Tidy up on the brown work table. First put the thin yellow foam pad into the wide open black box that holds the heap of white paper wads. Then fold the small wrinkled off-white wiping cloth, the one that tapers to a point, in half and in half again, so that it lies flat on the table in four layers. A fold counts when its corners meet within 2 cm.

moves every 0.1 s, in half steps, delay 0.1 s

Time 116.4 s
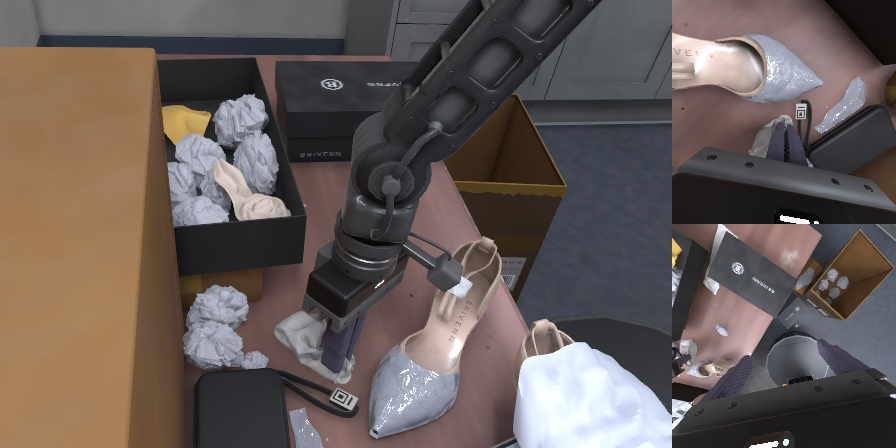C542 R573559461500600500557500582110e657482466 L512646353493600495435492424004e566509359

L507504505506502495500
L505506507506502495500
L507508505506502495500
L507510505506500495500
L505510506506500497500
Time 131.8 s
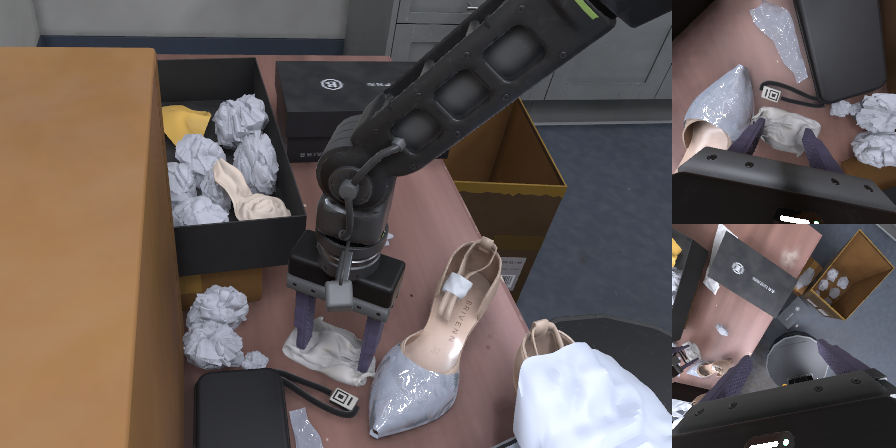C542 R573559461500600500557500582110e657482466 L511648358499600500407499537065e565515347

hold
hold
L504486500
L504470500
L502458498
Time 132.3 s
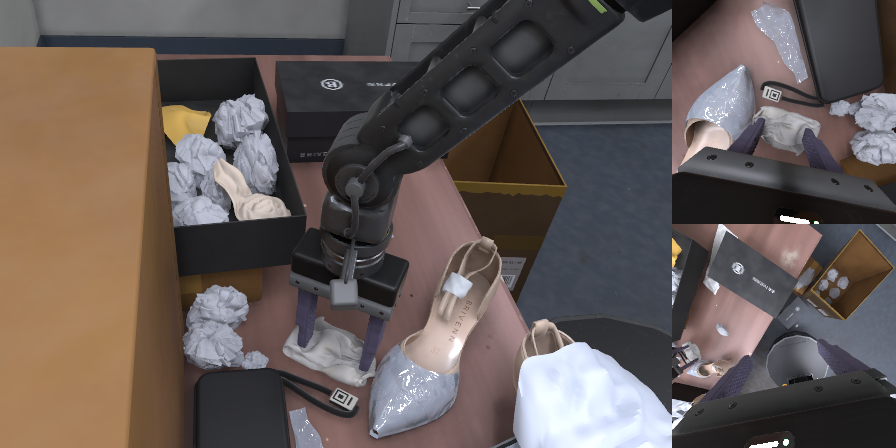C542 R573559461500600500557500582110e657482466 L512644357500600500407500537065e566512347

L499452494502500498500
L494454485507502495500
L489460475515502494500
L488460465521502492500
L485458457525502489500
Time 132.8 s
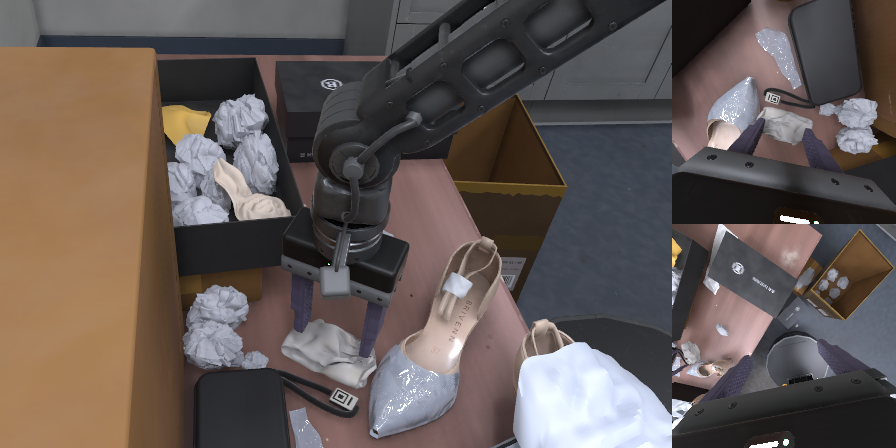C542 R573559461500600500557500582110e657482466 L509634352504599510408500538065e570510340

L485464461523502491500
L491474473517502494500
L494484487510502497500
L500494496
hold
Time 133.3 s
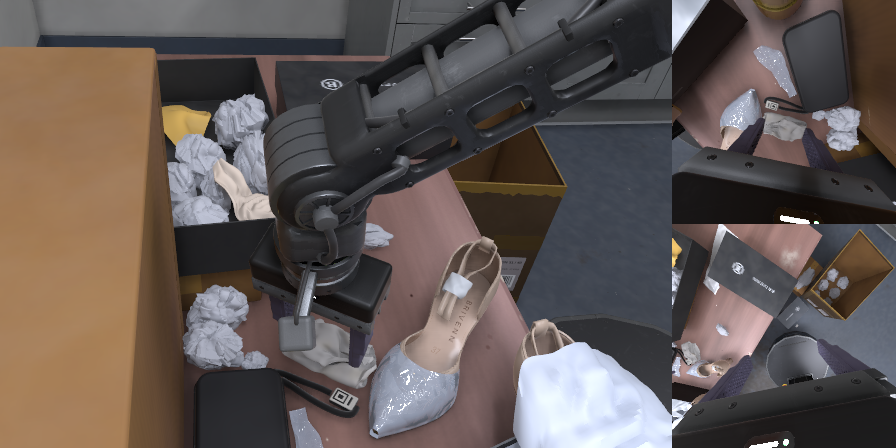C542 R573559461500600500557500582110e657482466 L506628346510597523408500540065e570515334

hold
L516512516492500503461
L532524537485498506500e508472519
L540528550479498508500e507466529
L542530550477498511500
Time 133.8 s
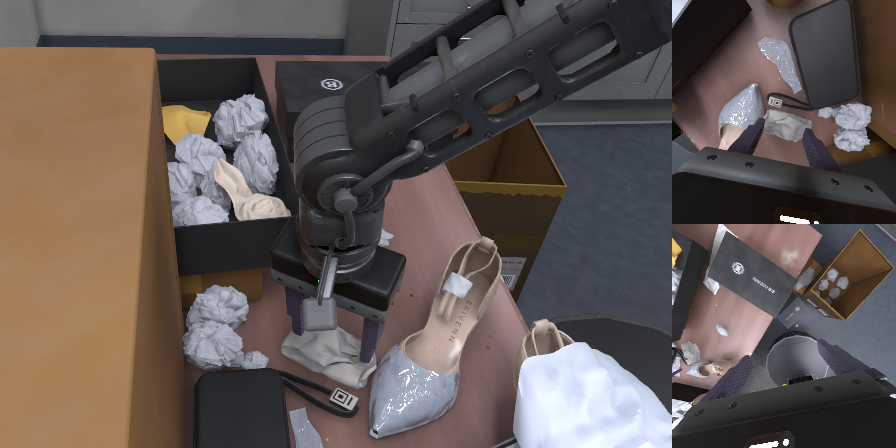C542 R573559461500600500557500582110e657482466 L513634354505599511408500539055e572510338

L538530546479498510500
L533528539483500508500
L521526526488500503500
L514526513
L506526503
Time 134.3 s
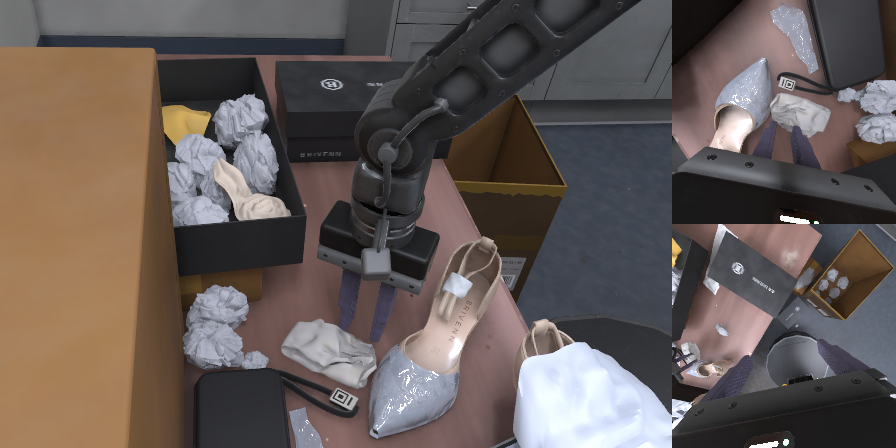C542 R573559461500600500557500582110e657482466 L519642361500600500408500538026e570507347

L502524500
L499520494
L497518490
L497516492
L497514494500500502500
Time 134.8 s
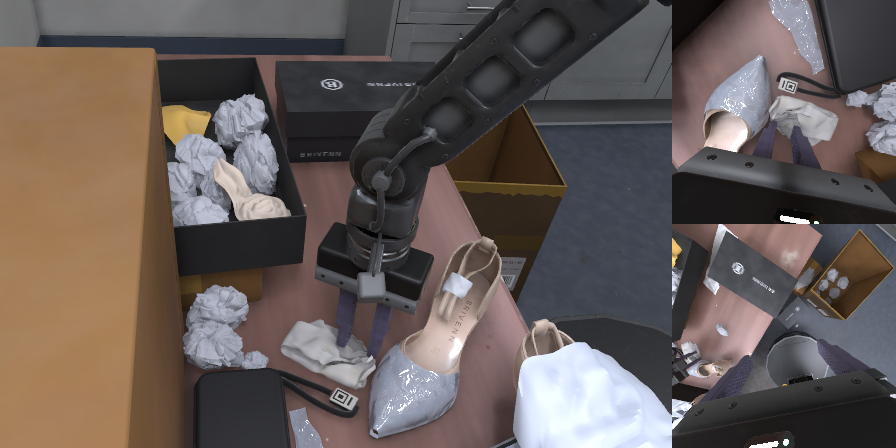C542 R573559461500600500557500582110e657482466 L518648359501600500408500538026e567511347

hold
hold
L502498500
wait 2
L502482500
L502466500
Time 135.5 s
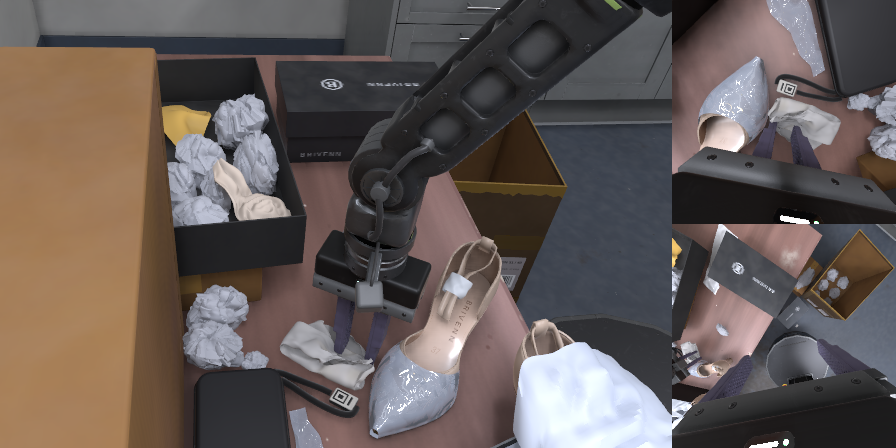C542 R573559461500600500557500582110e657482466 L518648359500600500408500538026e567511347

L500456498
L497452494
L490456483507500495500
L481462474515502492500
L473460461521502492500
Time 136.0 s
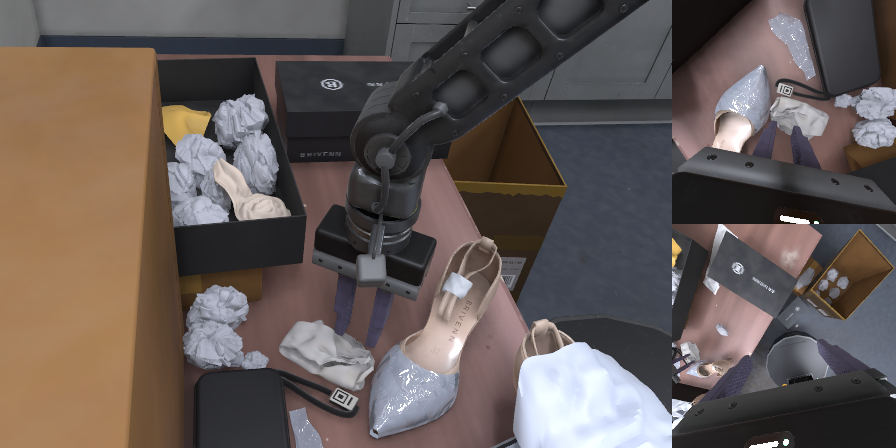C542 R573559461500600500557500582110e657482466 L515636355503600505408500539026e572507342

L469458455525502491500
L471464459523502491500
L478474470517500492500
L488484485
L497494494502500500500
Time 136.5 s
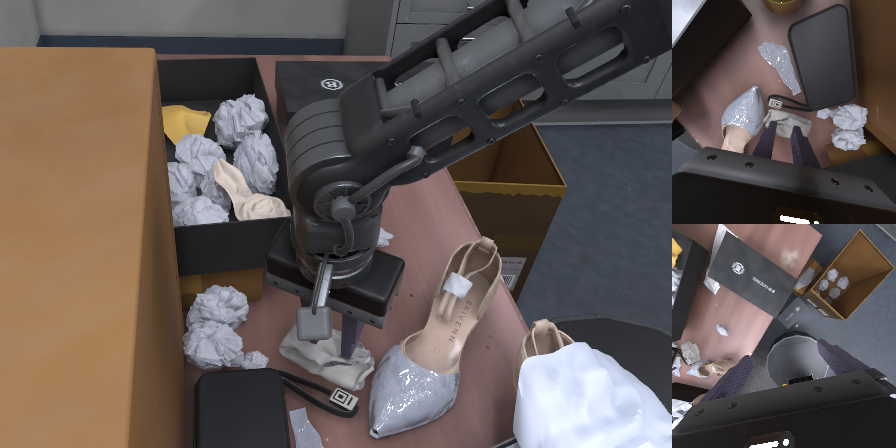C542 R573559461500600500557500582110e657482466 L508628346510597522408500540026e571513334

hold
hold
hold
hold
L504500504496510500503
L507504505494518501500e496504502
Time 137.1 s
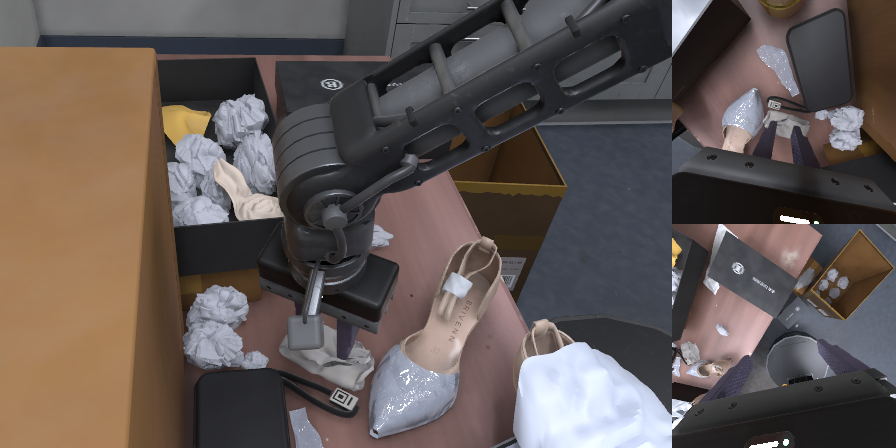C542 R573559461500600500557500582110e657482466 L508628346510597520410500545026e571513334

L509506505490526501500
L511506505488532499500
L511506507488534499500
L511508505486532502500
L511506505486534502500
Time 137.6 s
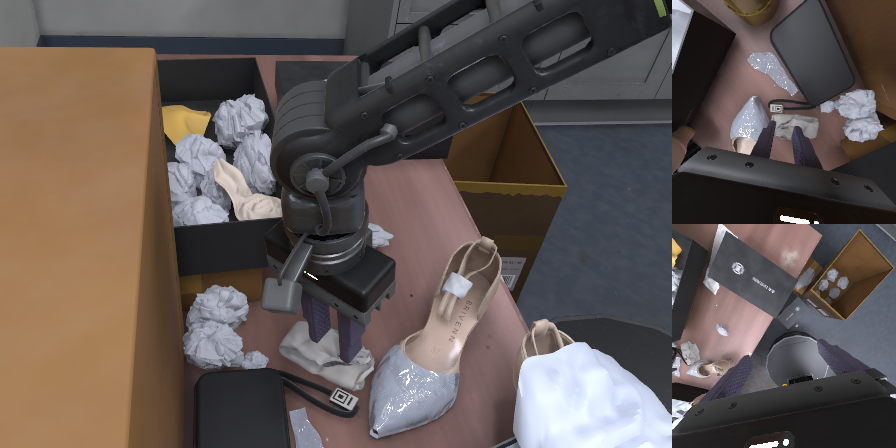C542 R573559461500600500557500582110e657482466 L511631348514599505427507568029e569513338

L511504507488534501500
L511506507488534501500
L511506505486534502500
L511506507486532500500
L511506507488532499500
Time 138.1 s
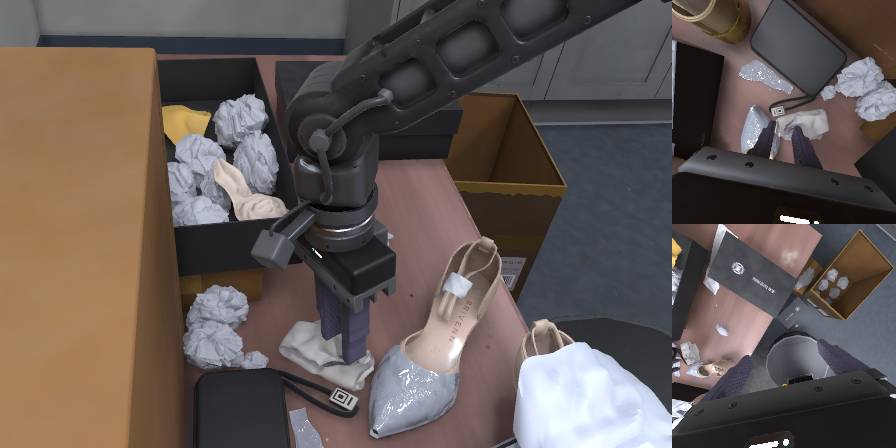C542 R573559461500600500557500582110e657482466 L513633349513599491450515585029e568511343

L511508505488534501500
L511508505486534502500
L511506507486534502500e498496514
L511506507488534501500
L511506505488534501500
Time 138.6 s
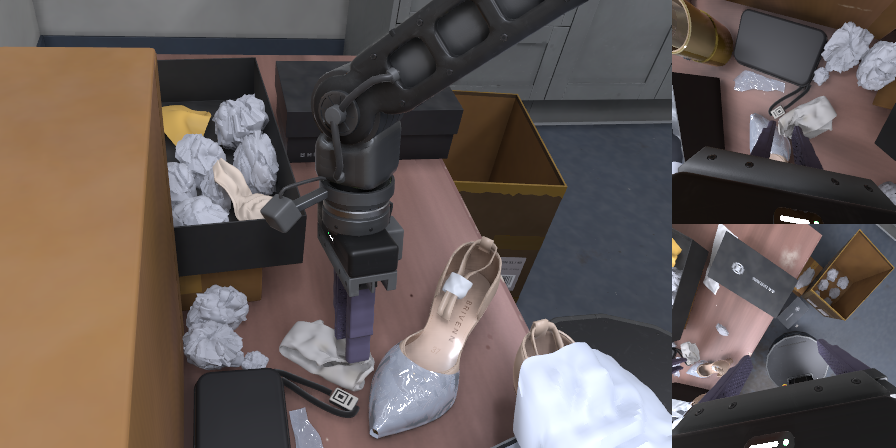C542 R573559461500600500557500582110e657482466 L515636351506597474483526595029e568510347

L511506505486532502500
L509506505486532502500
L509506505488532499500
L506506503490526499500
L506508503492520501500
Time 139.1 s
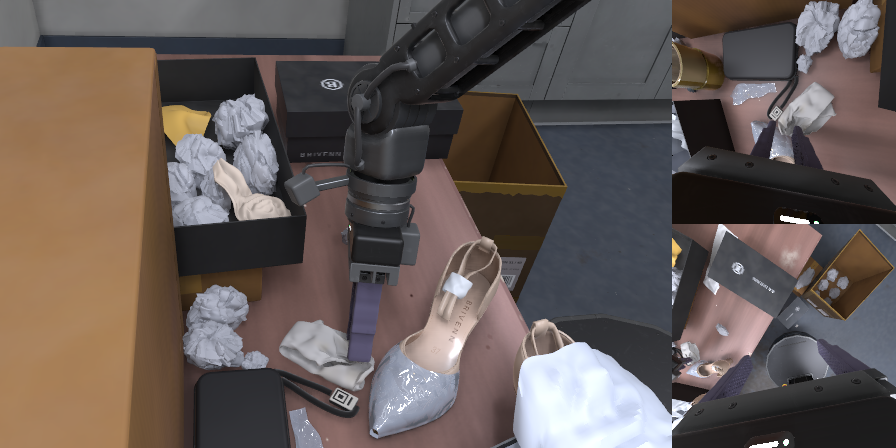C542 R573559461500600500557500582110e657482466 L517638352497593464510537593029e567509353

L506516503
L506526503
L504530502
L502528500
L502516500
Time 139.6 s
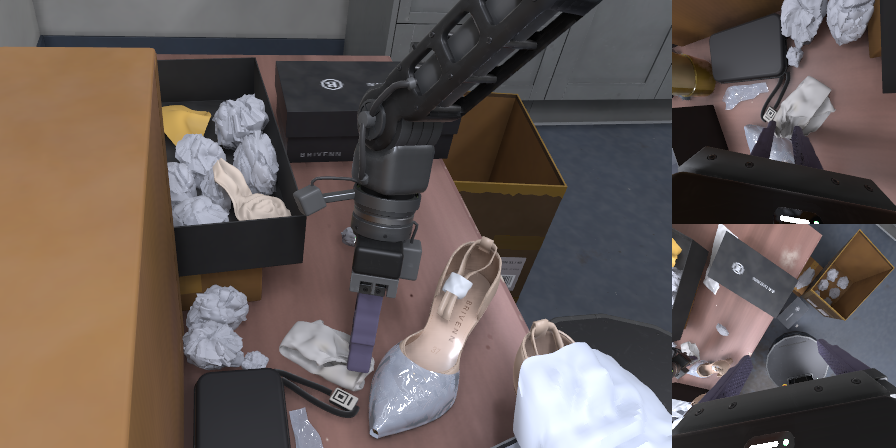C542 R573559461500600500557500582110e657482466 L518645352496593463512538592029e564513355

hold
hold
L503500506492502501490
L503500512486502502490
L504502514490500503490
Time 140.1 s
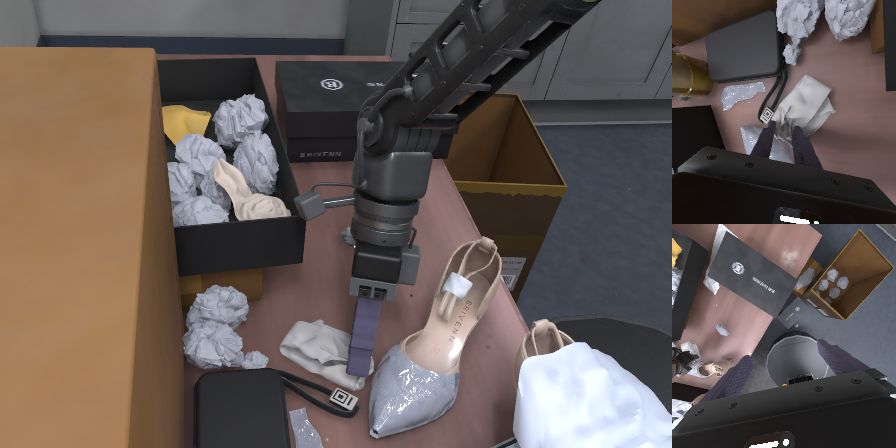C542 R573559461500600500557500582110e657482466 L518646354494590457512543589029e563514358

L503502512
L505502507504500500500
L502500504512500497490
L502502500522500497491
L502502498532500496495
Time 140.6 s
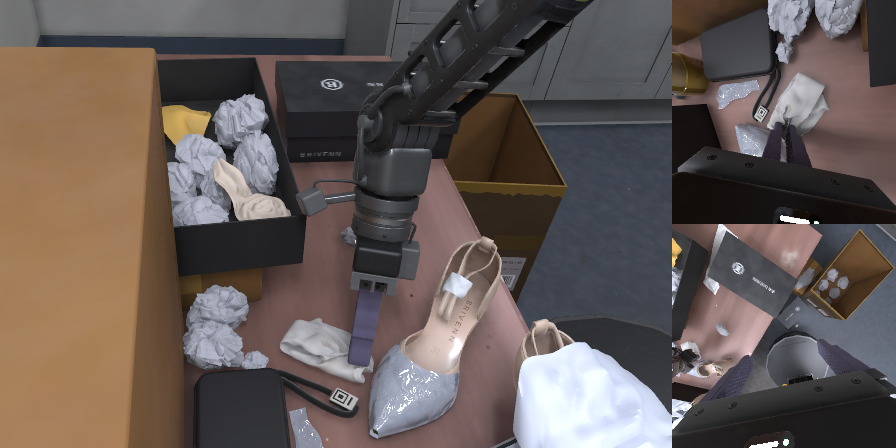C542 R573559461500600500557500582110e657482466 L518647355496595468513533594009e563514355

L502502500536500496500
L502502500534500496500
L500502502536500496495e520512429
L500502500534500496495
L502500498522500497500
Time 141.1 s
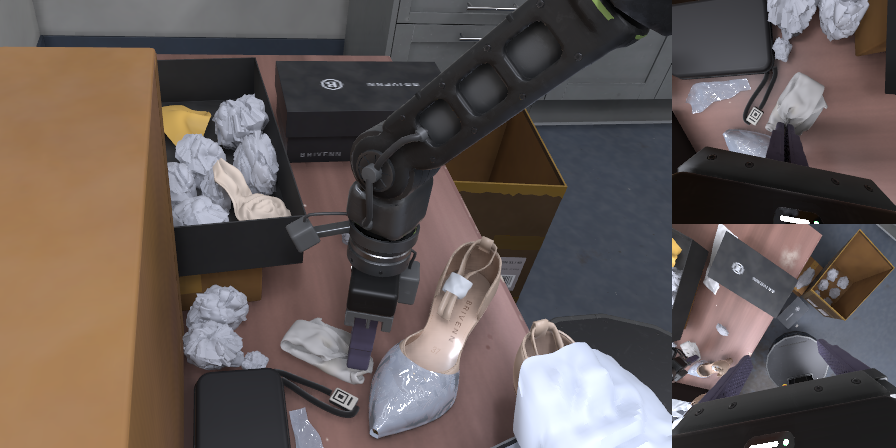C542 R573559461500600500557500582110e657482466 L518648355500600496513504599004e569515338

hold
hold
hold
hold
L502496500500500500510
L502490500
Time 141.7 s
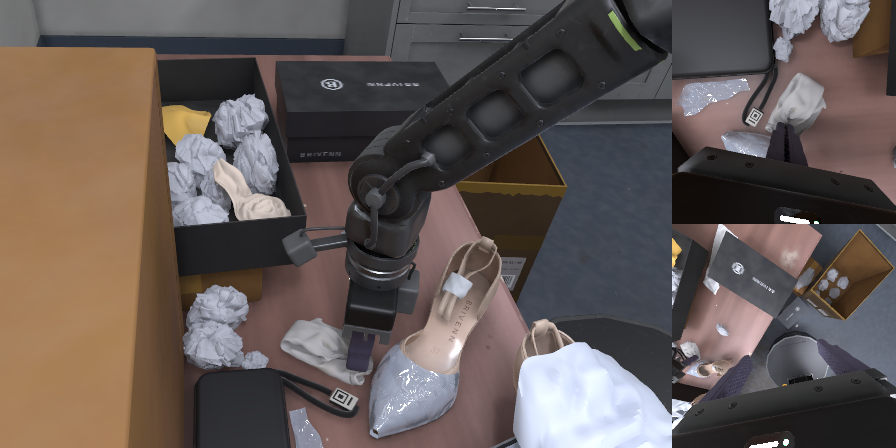C542 R573559461500600500557500582110e657482466 L518648355500600500513500599004e569515336

L502486502
L502480502
L500466500
L498454498500498498500
L492454497499494492500
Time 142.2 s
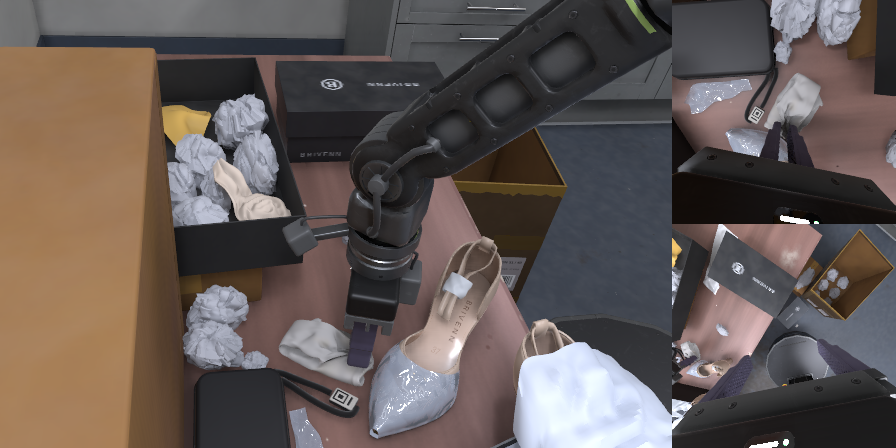C542 R573559461500600500557500582110e657482466 L518642355500600500513500599014e572511336

L485460496500490484500
L479462494499488476500
L477458495499486474500
L481462496499488478500
L486470498498490484500
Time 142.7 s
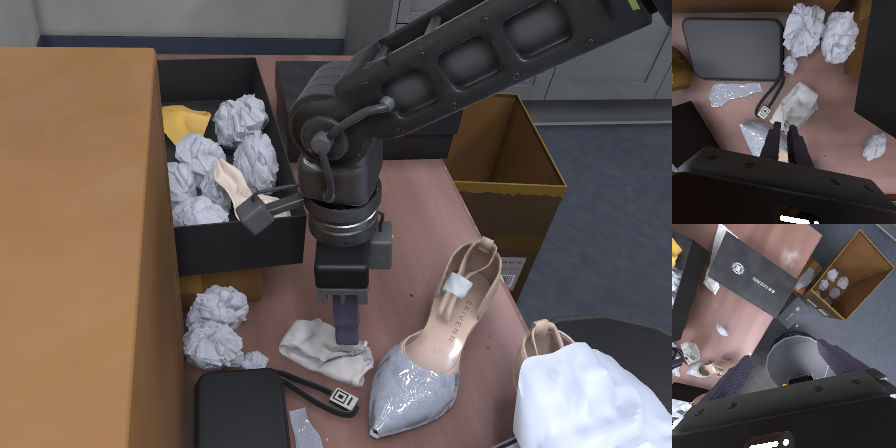C542 R573559461500600500557500582110e657482466 L512631353518598500502499600014e568516338

L494484499499494490500
L500494498
hold
hold
L510510501503508508504
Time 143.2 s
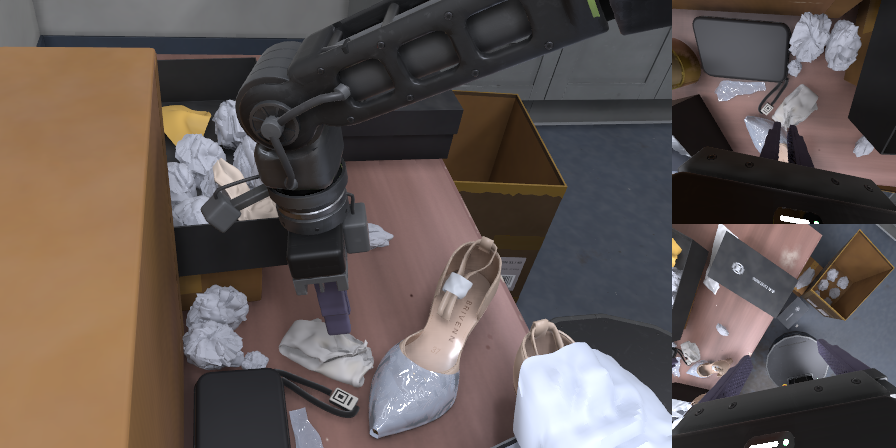C542 R573559461500600500557500582110e657482466 L511628353524597501499500600014e566519339

L518522500508514513500
L522528497512518517500
L524530499512520519500
L524532499512520521500e526488467
L522530499512518519500
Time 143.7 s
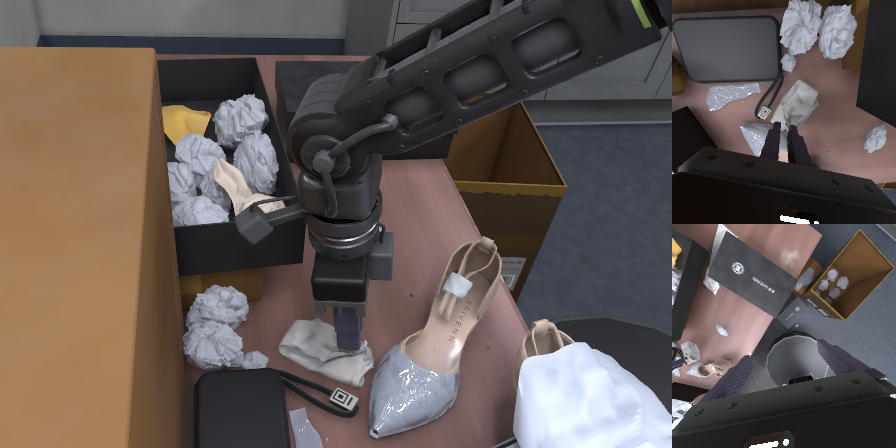C542 R573559461500600500557500582110e657482466 L516635353512599506515492599014e572514332

L518524500510514513500
L512520501507510509500
L506524501
L504526502
L502528500
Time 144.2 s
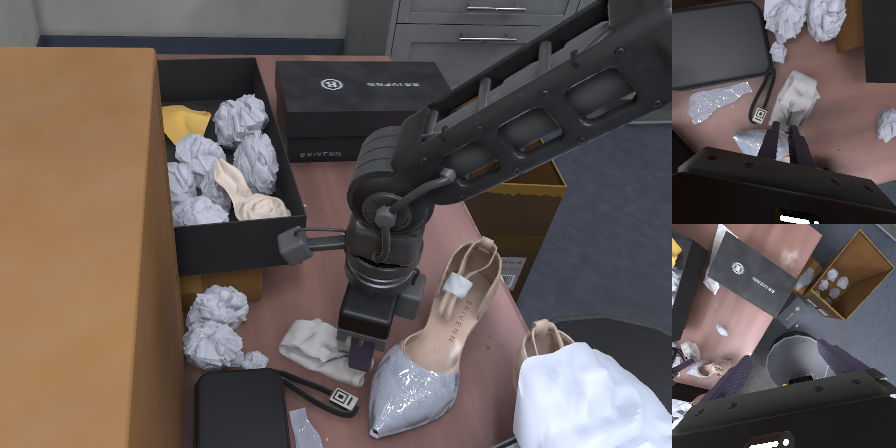C542 R573559461500600500557500582110e657482466 L519643353503599512525488596018e573515329

L504526500
L502514500
hold
hold
hold
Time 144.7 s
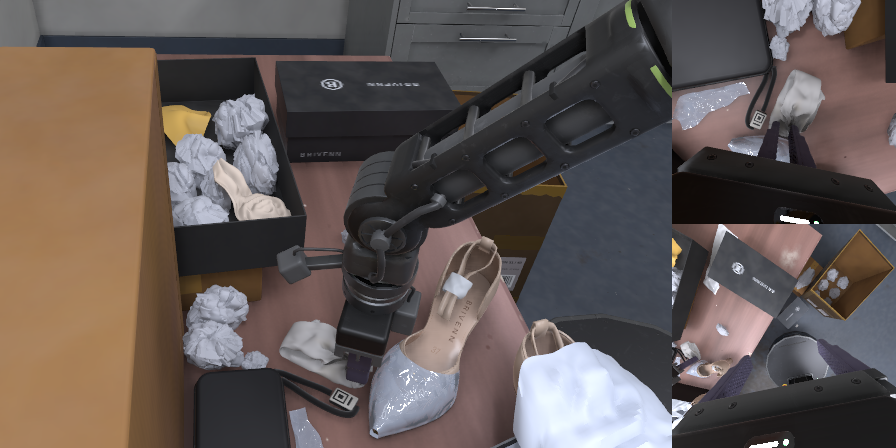C542 R573559461500600500557500582110e657482466 L519647353503599512525488596018e572518329

L504500500500500500491
L504500500500500500491
L504500500500500500491
hold
L502498502500500500494
L502498502
hold
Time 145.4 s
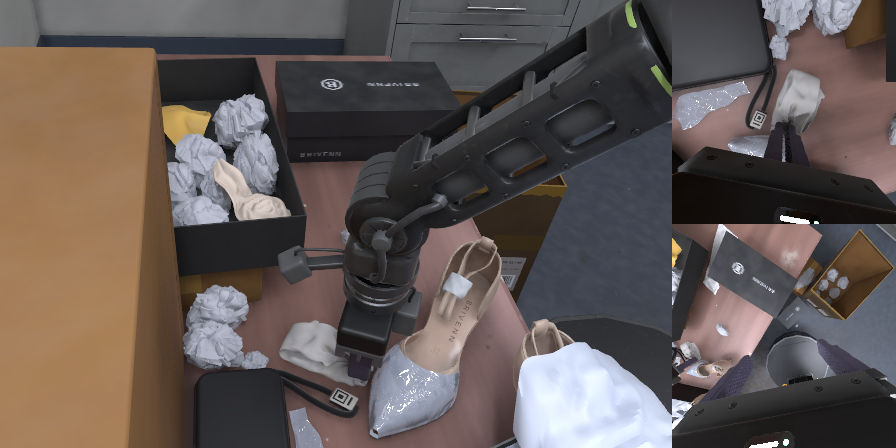C542 R573559461500600500557500582110e657482466 L519648353503599512525488596007e572518329

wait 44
L502500500
hold
L502500500
L502502500
hold
hold
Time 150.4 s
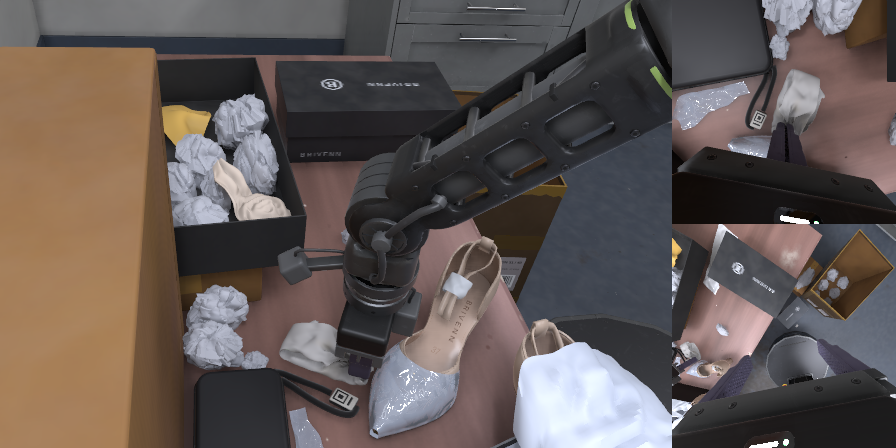C542 R573559461500600500557500582110e657482466 L519648353503599512525488596002e572518329

hold
L502496500500500500512
L502490500
L502488502
L502484502
L502472502
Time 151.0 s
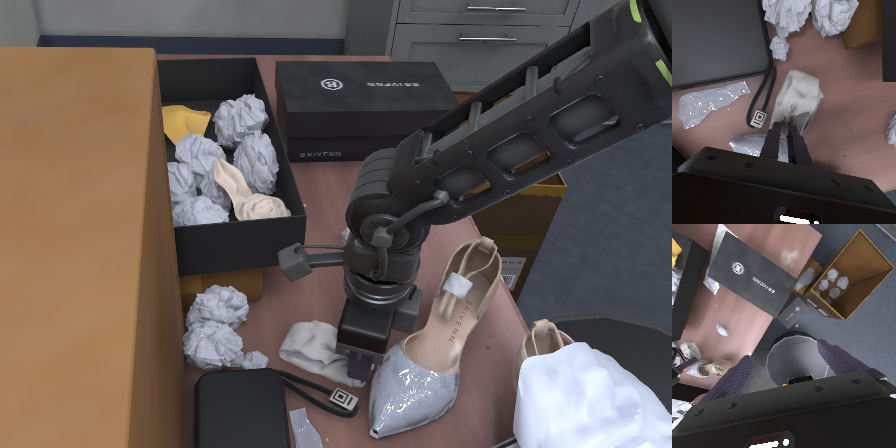C542 R573559461500600500557500582110e657482466 L519646353503599512525488596014e573516329

L500462500
L494460501498496496500
L488464501493492491500
L482468502490490487500
L478468501488488483500
